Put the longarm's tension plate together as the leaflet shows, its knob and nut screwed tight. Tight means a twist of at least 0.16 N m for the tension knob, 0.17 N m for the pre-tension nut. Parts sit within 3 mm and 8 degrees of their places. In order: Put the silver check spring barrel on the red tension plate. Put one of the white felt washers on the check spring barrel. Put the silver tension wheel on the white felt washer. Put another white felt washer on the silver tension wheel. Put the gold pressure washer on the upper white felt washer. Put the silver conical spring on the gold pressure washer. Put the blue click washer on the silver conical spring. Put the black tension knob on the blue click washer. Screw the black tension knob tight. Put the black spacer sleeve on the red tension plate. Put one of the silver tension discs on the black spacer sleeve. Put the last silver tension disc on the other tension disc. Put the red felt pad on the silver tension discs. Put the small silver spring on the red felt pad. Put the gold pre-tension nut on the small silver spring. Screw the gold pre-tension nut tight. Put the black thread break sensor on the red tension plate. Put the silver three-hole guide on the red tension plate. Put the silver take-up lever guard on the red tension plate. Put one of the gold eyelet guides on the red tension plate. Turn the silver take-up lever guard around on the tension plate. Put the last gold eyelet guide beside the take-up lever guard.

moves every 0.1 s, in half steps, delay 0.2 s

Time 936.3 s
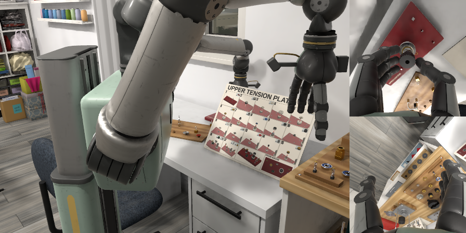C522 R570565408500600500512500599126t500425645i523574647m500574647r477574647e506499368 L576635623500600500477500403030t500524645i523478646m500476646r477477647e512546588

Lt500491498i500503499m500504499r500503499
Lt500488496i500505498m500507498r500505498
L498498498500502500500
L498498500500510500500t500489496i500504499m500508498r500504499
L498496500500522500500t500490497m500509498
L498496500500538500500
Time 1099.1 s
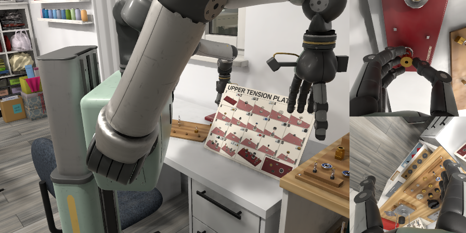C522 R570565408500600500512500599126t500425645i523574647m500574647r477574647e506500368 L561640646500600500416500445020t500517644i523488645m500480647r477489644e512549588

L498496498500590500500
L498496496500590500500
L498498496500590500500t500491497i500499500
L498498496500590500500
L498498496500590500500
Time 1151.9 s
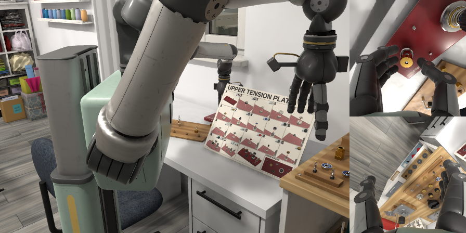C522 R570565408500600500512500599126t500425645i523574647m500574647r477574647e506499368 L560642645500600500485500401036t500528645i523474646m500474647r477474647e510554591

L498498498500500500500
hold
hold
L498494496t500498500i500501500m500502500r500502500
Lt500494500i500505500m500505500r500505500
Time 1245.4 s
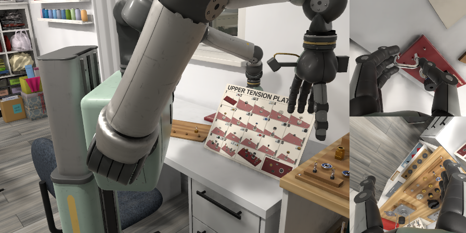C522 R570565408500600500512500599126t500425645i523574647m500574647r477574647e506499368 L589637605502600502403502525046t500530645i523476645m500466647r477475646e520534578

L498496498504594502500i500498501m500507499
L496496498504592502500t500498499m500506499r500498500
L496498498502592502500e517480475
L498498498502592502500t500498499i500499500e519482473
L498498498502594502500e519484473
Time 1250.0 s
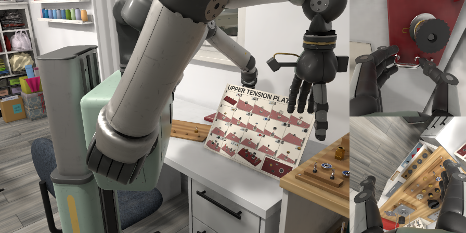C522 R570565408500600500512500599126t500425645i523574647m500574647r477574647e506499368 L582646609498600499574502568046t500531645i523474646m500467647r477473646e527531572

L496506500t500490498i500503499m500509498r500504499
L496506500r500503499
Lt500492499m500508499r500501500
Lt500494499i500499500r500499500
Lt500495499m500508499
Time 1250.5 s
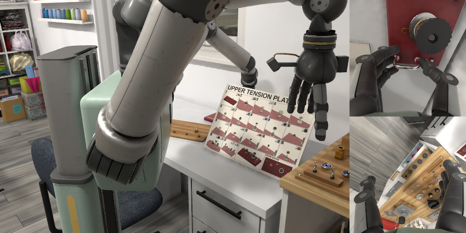C522 R570565408500600500512500599126t500425645i523574647m500574647r477574647e506499368 L583647609498600499574502568046t500530645i523476646m500467647r477476646e527531572

Lt500496499
Lr500499500
L496508498498500502500t500494499m500509499
L498510500496500504500t500492499i500501500m500510499r500501500
L498512500496500506500t500490499i500502500m500511499r500502500
L496512500496500506500m500512498
Lt500494499i500501500m500510498
L494514498t500497500i500498501m500509499r500499500
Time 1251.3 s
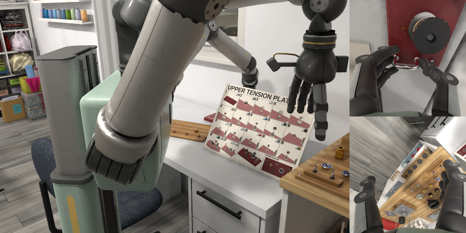C522 R570565408500600500512500599126t500425645i523574647m500574647r477574647e506499368 L583647609496600498574505568046t500529644i523476646m500466647r477475646e529533572

L492512496500500498500r500498500
L492512496504500494500t500497500
L492510496508500494500
L492508496508500494500t500494499
L492506498m500511499
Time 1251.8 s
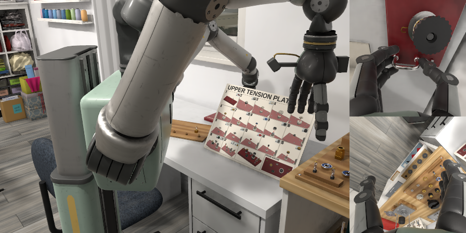C522 R570565408500600500512500599126t500425645i523574647m500574647r477574647e506499368 L583648609497600498574503567048t500531645i523475646m500466646r477475646e528532572

Lt500492499i500501500r500501500
L494502500498500502500t500490498i500501499
L494502500494500506500t500489498m500512498r500502500
Lt500488498i500502499
L494502500m500513498r500502500
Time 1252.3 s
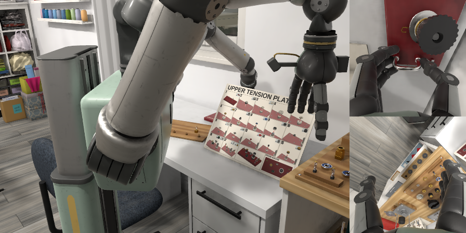C522 R570565408500600500512500599126t500425645i523574647m500574647r477574647e506499368 L583648608500600501574499567050t500533645i523476646m500465647r477475646e526531572

Lt500487498
hold
Lt500488498m500512498
L494500498t500490498r500499500
L496498498t500491498i500499500m500511498
L496496498t500492498r500498500
L496496496t500492499i500498501m500510499
L496494496m500511498
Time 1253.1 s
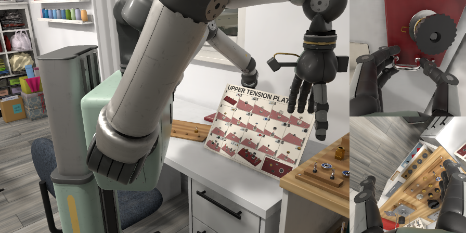C522 R570565408500600500512500599126t500425645i523574647m500574647r477574647e506499368 L583648608498600499574502567049t500532645i523477645m500465647r477476646e527532572

L496492498t500489498i500501500m500512498r500501500
Lr500501500
Li500501500m500511498
L496496498t500490498m500510498
Lt500491498i500499500r500499500
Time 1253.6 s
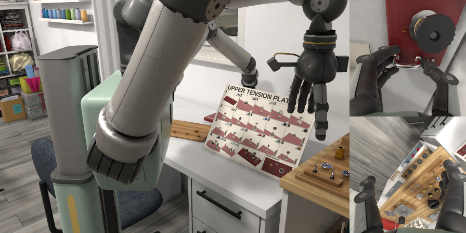C522 R570565408500600500512500599126t500425645i523574647m500574647r477574647e506499368 L583648608498600499574502567049t500532646i523477646m500466647r477476646e527531572

Lt500494499m500507499
Lt500498500m500502500
Lt500501500m500499500
Lm500499500
Li500499500m500499500r500499500
Lt500501500i500498500m500499500r500498500
Lt500502500i500496500m500497500r500497500
Lt500505499i500492500m500494500r500492500
Lt500505499i500491500m500496499r500491500
Lt500503500m500499500
Lt500499500i500496501m500501500
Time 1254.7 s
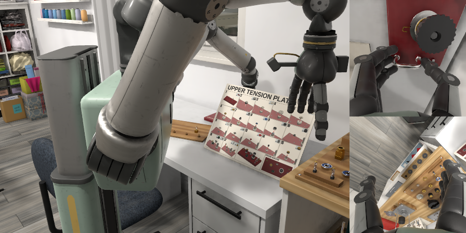C522 R570565408500600500512500599126t500425645i523574647m500574647r477574647e506499368 L583648608498600499574503567057t500537646i523472646m500462647r477471646e527531572

Lm500502500r500498501
Lm500503500
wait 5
L498498500
hold
hold
hold
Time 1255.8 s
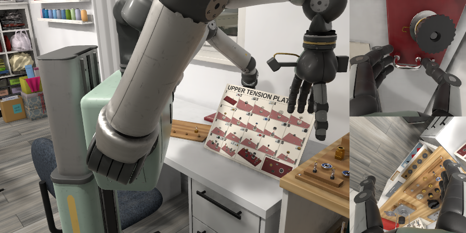C522 R570565408500600500512500599126t500425645i523574647m500574647r477574647e506499368 L583648608498600499574503567057t500538645i523464647m500464647r477464647e527531572

L498490498
L500480498
L500466498
L498452498
L498440498
L496434498
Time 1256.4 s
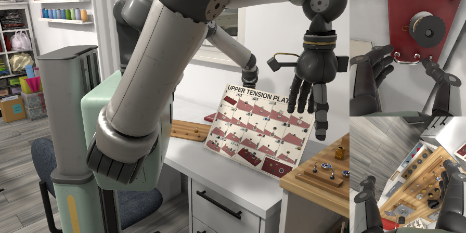C522 R570565408500600500512500599126t500425645i523574647m500574647r477574647e506499368 L583643609498600499574502567057t500538645i523464647m500464647r477464647e526529571

L482434503500498502500
L466442505500496502500
L446464510498494500500
L430482514498492500500
L417494517500492500500e439488520
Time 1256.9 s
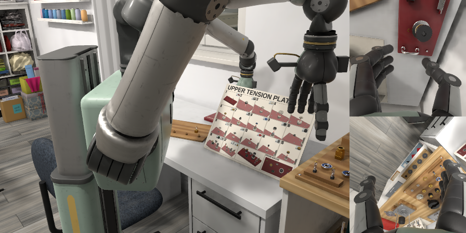C522 R570565408500600500512500599126t500425645i523574647m500574647r477574647e506499368 L578627610497600499573503569057t500538645i523464647m500464647r477464647e521520568

L412498513500492500500e435490520
L412500507498492500500
L414502499500490502500
L418504487500486502500e436492508
L417508477498484502500e426498513
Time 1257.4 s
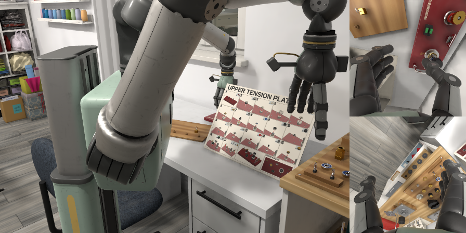C522 R570565408500600500512500599126t500425645i523574647m500574647r477574647e506499368 L556626613498600497567503574057t500538645i523464647m500464647r477464647e503516572

L419510471498484500500e426500511
L421512471498484500500e422506511
L419510469498484502500e418514511
L421512467498484502500e420516507
L433518472500488502500e442512502
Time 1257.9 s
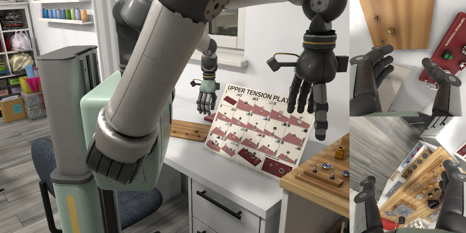C522 R570565408500600500512500599126t500425645i523574647m500574647r477574647e506499368 L534629607498600496555504583057t500538645i523464647m500464647r477464647e482515574

L451528482500492502500e468510503
L472536489e490514510
L488538496500498500500e505516516
L496530498
L498520498
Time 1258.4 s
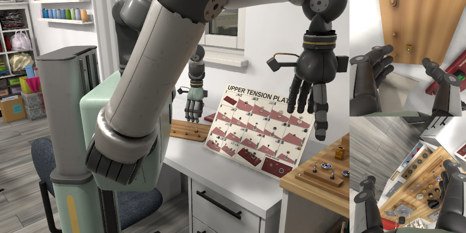C522 R570565408500600500512500599126t500425645i523574647m500574647r477574647e506500368 L521637602498600495548505588057t500538645i523464647m500464647r477464647e468518576

L498508498500500500500
hold
L500498498
hold
hold
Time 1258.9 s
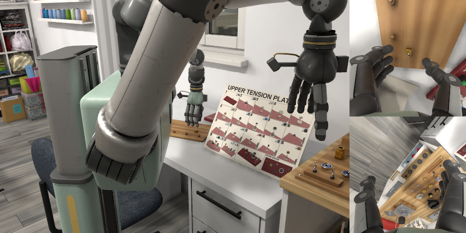C522 R570565408500600500512500599126t500425645i523574647m500574647r477574647e506499368 L521641602498600495548505588057t500538645i523464647m500464647r477464647e469520578

hold
Lt500502500i500496500m500499500r500496500
Lt500511502i500484501m500489502r500485501
Lt500522503i500456496m500476502r500455496
Lt500531501i500451491m500468500r500448489
Lt500529498i500454482m500474498r500460487
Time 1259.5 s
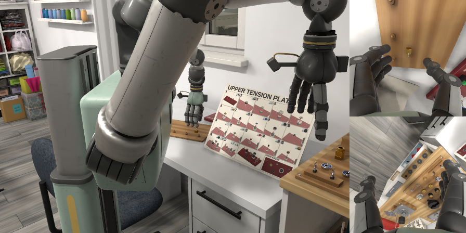C522 R570565408500600500512500599126t500425645i523574647m500574647r477574647e506499368 L521641602498600495548505588068t500543646i523454648m500457648r477454648e469521578

Lt500519497i500476487r500479489
Lt500510497i500488492r500487491
Lt500504498i500494496m500498499r500491492
Li500495496r500494495
Lt500498500m500503500
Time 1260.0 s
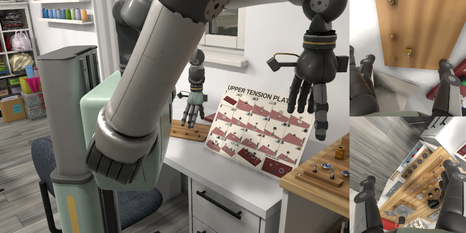C522 R570565408500600500512500599126t500425645i523574647m500574647r477574647e506499368 L521641602498600495548505588126t500574646i523401632m500427647r477402633e469521578

L496500500t500494500m500506500
L496502498t500490500m500509500
L498504498t500489500m500510500
L498504498t500491499m500510499
L498506498t500492499m500510499
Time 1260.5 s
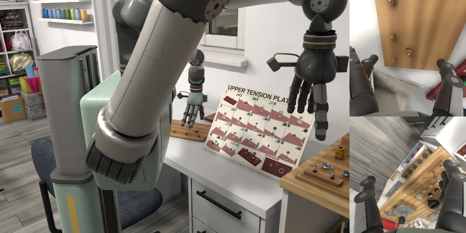C522 R570565408500600500512500599126t500425645i523574647m500574647r477574647e506499368 L521642602498600495548505588115t500567646i523401632m500435647r477397629e469521578

L498506498t500494500m500510500
L498506498t500494500m500511500
L498508498t500493500m500511500
L498508500t500492500m500512500
L498508500t500491500m500511500
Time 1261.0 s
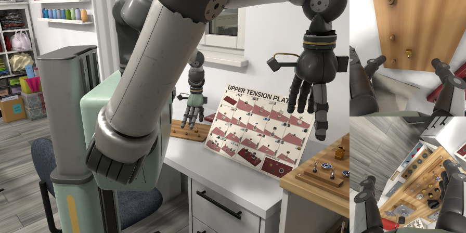C522 R570565408500600500512500599126t500425645i523574647m500574647r477574647e506499368 L521644602498600495548505588088t500557645i523401632m500451647r477397629e470522579

L498508498t500491500m500512500
L498508498t500491500m500512500
L498508498t500491500m500512500
L498506500t500491500m500510500
L498506498t500491500m500505500
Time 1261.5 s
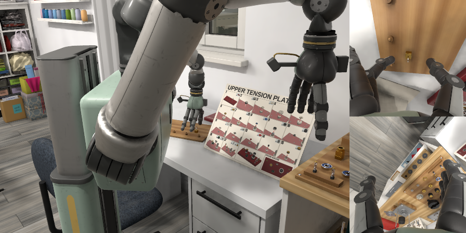C522 R570565408500600500512500599126t500425645i523574647m500574647r477574647e506499368 L521647602497600495548505588059t500545645i523401632m500469647r477397629e470523581

L498506498t500490500m500503500
L498508498t500489499
L498508498t500488499
L498508498t500498499i500497497m500505499
L498506500t500495499i500499499m500511497r500502502
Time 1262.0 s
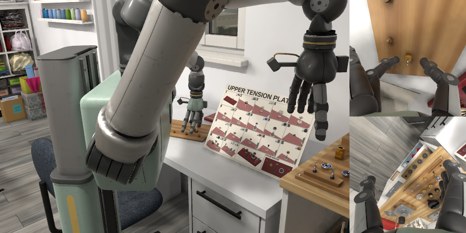C522 R570565408500600500512500599126t500425645i523574647m500574647r477574647e506499368 L521649602498600495548505588038t500532645i523401632m500476647r477397629e471525582

L498506500t500498500i500496497m500499500r500501500
L498506498t500499500m500499500
L498504498t500494499i500498498m500504499r500501500
Lt500498501i500498498m500497501r500498498
Lr500498498
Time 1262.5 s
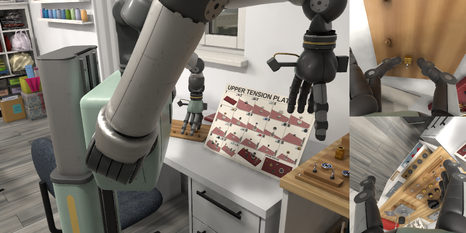C522 R570565408500600500512500599126t500425645i523574647m500574647r477574647e506499368 L521652602498600495548505588029t500527644i523399630m500480646r477401633e472526583

Lt500500501r500495495
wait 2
Lt500496500m500503500
Lt500493500m500507500
Lt500490500m500510500
Lt500494500m500505500
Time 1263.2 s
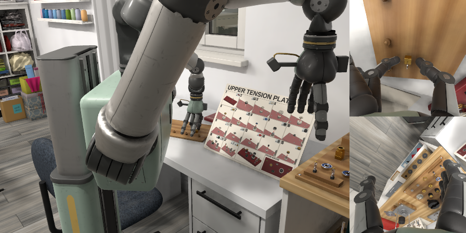C522 R570565408500600500512500599126t500425645i523574647m500574647r477574647e506499368 L521652602498600495548505588029t500524645i523398629m500478647r477402634e472526583

Lt500494500m500505500
Lt500496498i500501501m500505498
Lt500492497i500505504m500512495r500498498
Lt500488495i500506505m500518492r500501501
Lt500488495i500506505m500518492r500504503
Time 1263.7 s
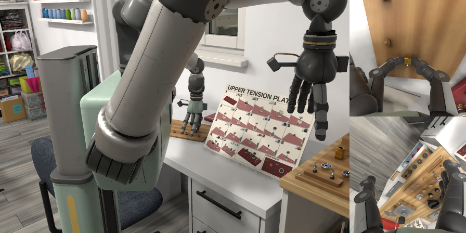C522 R570565408500600500512500599126t500425645i523574647m500574647r477574647e506499368 L521652602498600495548505588012t500515645i523398629m500486647r477402634e472526583

Li500506505m500518492r500505503
Li500506505r500505503
Li500507505r500507504
Li500506504r500507504
Lr500507504
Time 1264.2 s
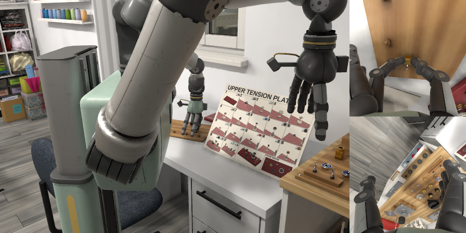C522 R570565408500600500512500599126t500425645i523574647m500574647r477574647e506499368 L521652602498600495548505588009t500514644i523406636m500488646r477409638e472526583

Li500504502r500507504
L498494498i500504502r500506503
L496486500500498500500i500504502r500505502
L494474502i500505502
L494462502500498500500
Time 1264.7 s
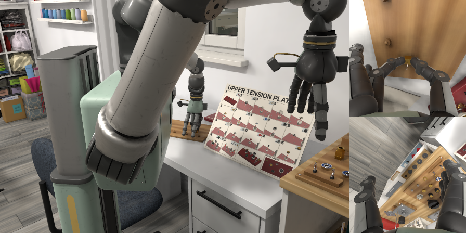C522 R570565408500600500512500599126t500425645i523574647m500574647r477574647e506499368 L521651602498600495548505588009t500514644i523414642m500488646r477419644e472526583

L496450506500496500500i500505502
L502442514500496500500
L513444528500488500500
L526452545500474498500
L536462561500466498500
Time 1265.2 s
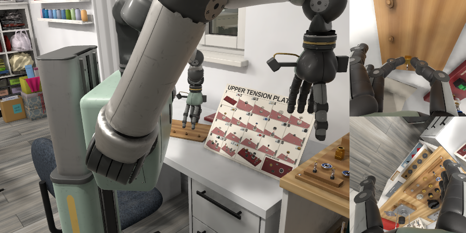C522 R570565408500600500512500599126t500425645i523574647m500574647r477574647e506499368 L520641604498600495545505589009t500514644i523421644m500488646r477422645e469521578

L544470569500464500500
L546474570500464500500
L546476570500464500500
L546478568500462500500
L550480562500462498500
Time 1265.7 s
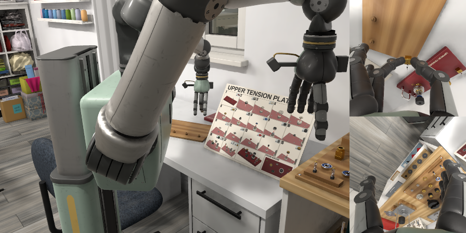C522 R570565408500600500512500599126t500425645i523574647m500574647r477574647e506499368 L531631620500600495517505598009t500514644i523421645m500488646r477422645e477523581

L556482550502464498500
L559486532502464500500
L567490514502464500500
L572494502502464498500
L574494495500464498500
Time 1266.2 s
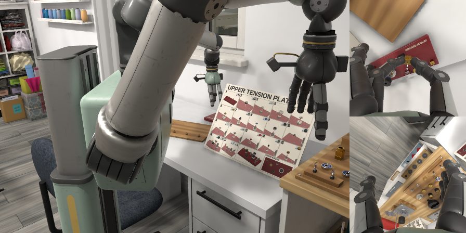C522 R570565408500600500512500599126t500425645i523574647m500574647r477574647e506499368 L546626635502600494482506598009t500514644i523421645m500488646r477422645e493531585

L576494495500464498500
L576496489502464498500
L573498481502466498500
L569496470500474498500
L566494454500484500500
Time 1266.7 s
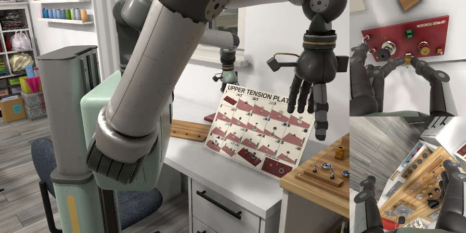C522 R570565408500600500512500599126t500425645i523574647m500574647r477574647e506499368 L567626635504600496450506586009t500514644i523421645m500488646r477422645e509537585

L564496444500488500500
L564500440500490498500
L554512448500492498500
L539528461500494498500
L523546477
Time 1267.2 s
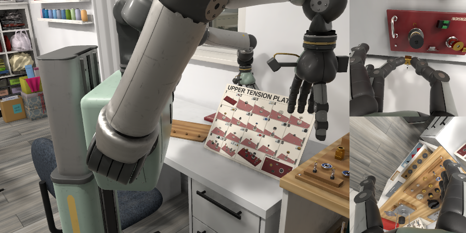C522 R570565408500600500512500599126t500425645i523574647m500574647r477574647e506499368 L586626623505600497436505576009t500514644i523421645m500488646r477422645e521538580

L510558488
L502558496
L498550496
L498538498
L500526498
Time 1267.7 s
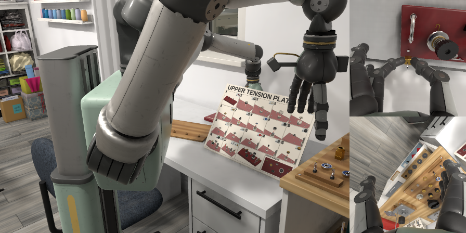C522 R570565408500600500512500599126t500425645i523574647m500574647r477574647e506499368 L592639617505600497434506575009t500514644i523421645m500488646r477422645e525544580

L500512498
L498502498
hold
hold
hold
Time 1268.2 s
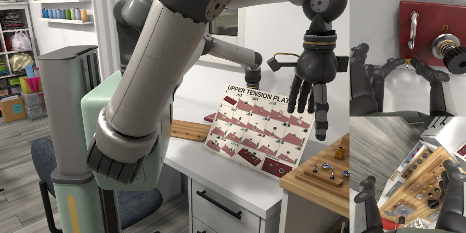C522 R570565408500600500512500599126t500425645i523574647m500574647r477574647e506499368 L593646617505600497434506575009t500514644i523421645m500488646r477422645e525547581

L498498498
L498500498
L498502498
L498502498
L498502498
L498500498502498498500
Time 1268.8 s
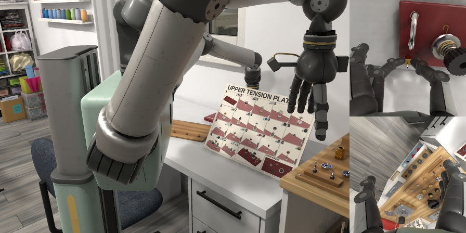C522 R570565408500600500512500599126t500425645i523574647m500574647r477574647e506499368 L593646617505600497434506575009t500514644i523421645m500488646r477422645e525547581

L498500498
L498500498500500500500
L498502498
L498502498
L496504498
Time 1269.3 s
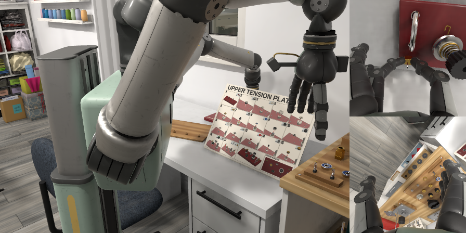C522 R570565408500600500512500599126t500425645i523574647m500574647r477574647e506499368 L593647617506600497433506574009t500514644i523421645m500488646r477422645e525548582

L496504498
L498504498
L498502498
L498500498
L498502498
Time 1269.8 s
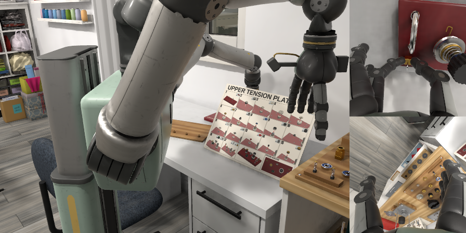C522 R570565408500600500512500599126t500425645i523574647m500574647r477574647e506499368 L593649617506600497433506574009t500514644i523421645m500488646r477422645e526549582

hold
L498502498
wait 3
L498496498
L498494496
L498494496
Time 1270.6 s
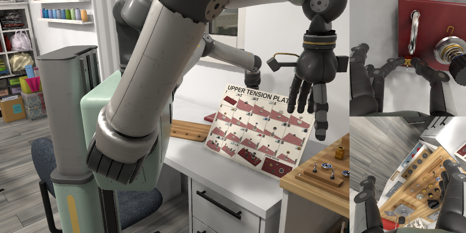C522 R570565408500600500512500599126t500425645i523574647m500574647r477574647e506499368 L593650617506600497433506574008t500514644i523421645m500488646r477422645e526549582

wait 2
Lt500494498m500509497
Lt500499500m500501500
Lt500501500m500499500
hold
L498496498t500500499m500499499
Lt500500499
